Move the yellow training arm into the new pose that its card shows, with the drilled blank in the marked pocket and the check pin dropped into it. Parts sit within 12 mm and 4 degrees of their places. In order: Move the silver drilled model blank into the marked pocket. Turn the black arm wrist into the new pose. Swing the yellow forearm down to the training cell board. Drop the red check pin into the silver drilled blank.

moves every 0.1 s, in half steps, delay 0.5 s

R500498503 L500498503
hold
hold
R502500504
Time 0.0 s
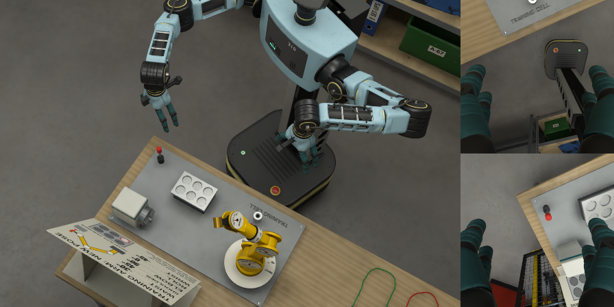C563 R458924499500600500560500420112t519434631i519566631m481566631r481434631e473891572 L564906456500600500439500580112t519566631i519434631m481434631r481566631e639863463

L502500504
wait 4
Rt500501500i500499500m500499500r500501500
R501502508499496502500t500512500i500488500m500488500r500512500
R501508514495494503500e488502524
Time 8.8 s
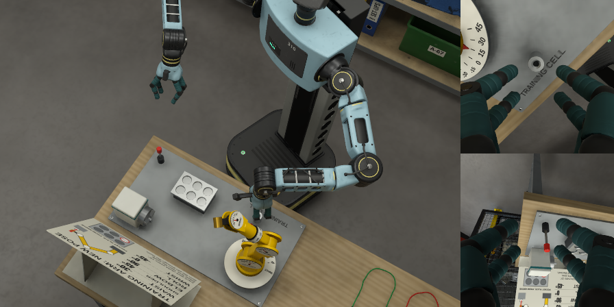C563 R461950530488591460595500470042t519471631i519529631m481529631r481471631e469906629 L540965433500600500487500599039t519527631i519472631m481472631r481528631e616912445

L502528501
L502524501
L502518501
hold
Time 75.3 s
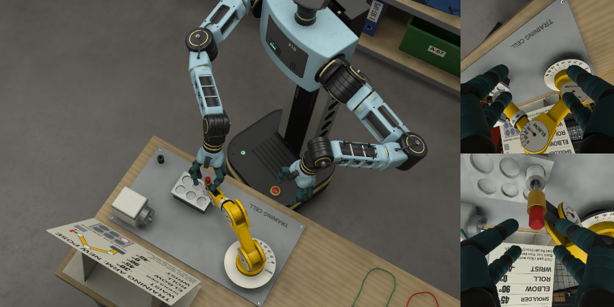C563 R497948450487588455595498470047t519468631i519531631m481531631r481469631e491905551 L562932437473596487543500410064t519540631i519460631m481460631r481540631e647905458

R502470544
R501474548
R499476551i500501500
R496480554
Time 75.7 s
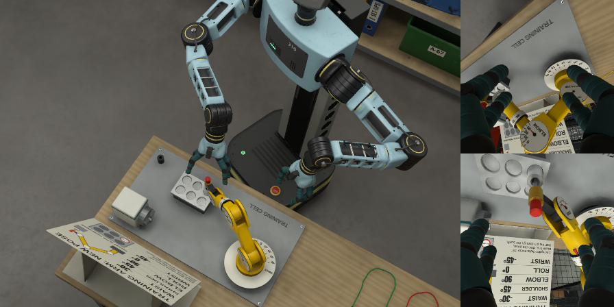C563 R498938455487588454595498470111t519437632i519564631m481564631r481436632e486901554 L562932437473596487543500410064t519540631i519460631m481460631r481540631e647905458

R493482557
R491484560
R488484563
R486486566
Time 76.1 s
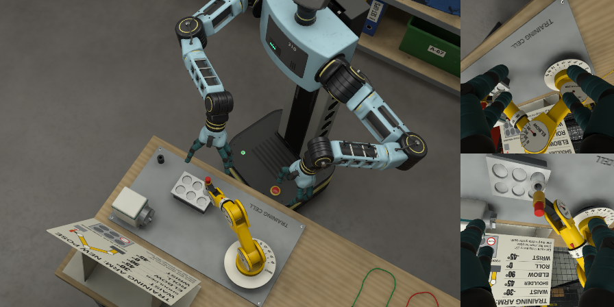C563 R498934462487588454595498470112t519434631i519566631m481566631r481435631e481900559 L562932437473596487543500410064t519540631i519460631m481460631r481540631e647905458

R485488571
R482488574
R478490578
R475492581
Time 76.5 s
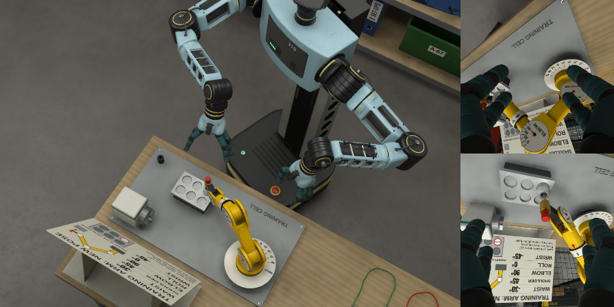C563 R497931471487588454595498470112t519434631i519566631m481566631r481435631e476900566 L562932437473596487543500410064t519540631i519460631m481460631r481540631e647905458

R476494584e473500572
R474494586e474498580
R472494589
R468496593
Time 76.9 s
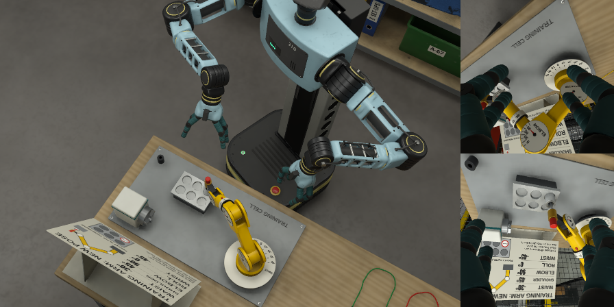C563 R494929483487588454595498470112t519434631i519566631m481566631r481434631e470900576 L562932437473596487543500410064t519540631i519460631m481460631r481540631e648905458

R465496594
R469498583
R476498566
R486500541
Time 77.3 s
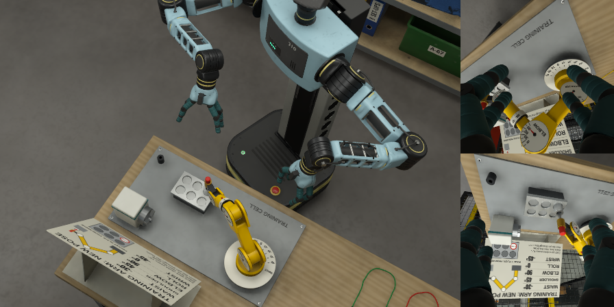C563 R490928496487588454595498470112t519434631i519566631m481566631r481434631e466900589 L562932437473596487543500410064t519540631i519460631m481460631r481540631e648905458

R495500522
R498500509
hold
hold
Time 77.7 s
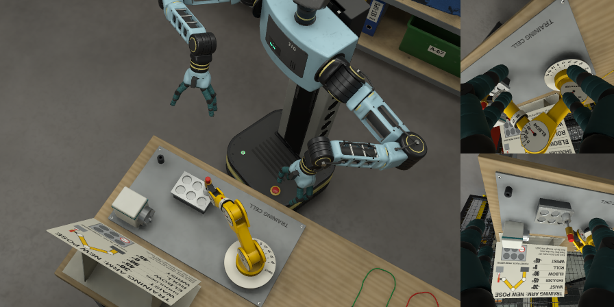C563 R484927510487588454595498470112t519434631i519566631m481566631r481434631e464901603 L562932437473596487543500410064t519540631i519460631m481460631r481540631e648905458

hold
hold
hold
hold
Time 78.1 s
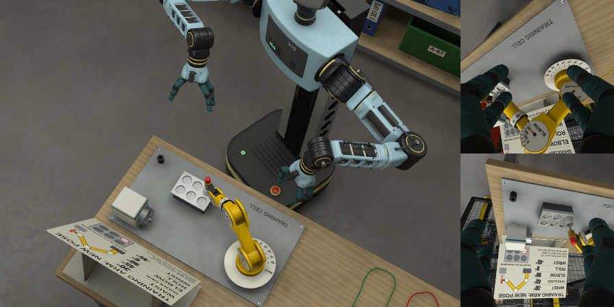C563 R484927512488588455595498470112t519434631i519566631m481566631r481434631e464901606 L562932437473596487543500410064t519540631i519460631m481460631r481540631e647905458

hold
hold
hold
hold
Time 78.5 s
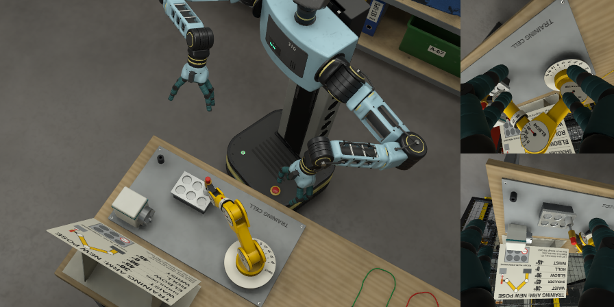C563 R483927512488588455595498470112t519434631i519566631m481566631r481434631e464901606 L562932437473596487543500410064t519540631i519460631m481460631r481540631e647905458

hold
hold
hold
hold
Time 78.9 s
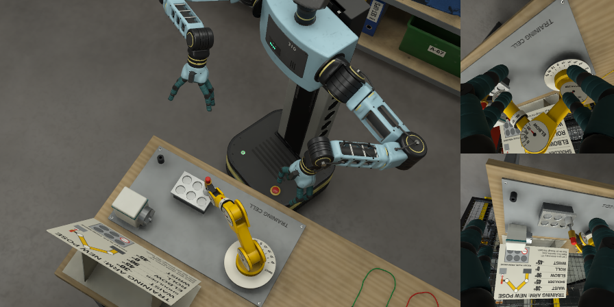C563 R483927512488588455595498470112t519434631i519566631m481566631r481434631e464901606 L562932437473596487543500410064t519540631i519460631m481460631r481540631e647905458

done
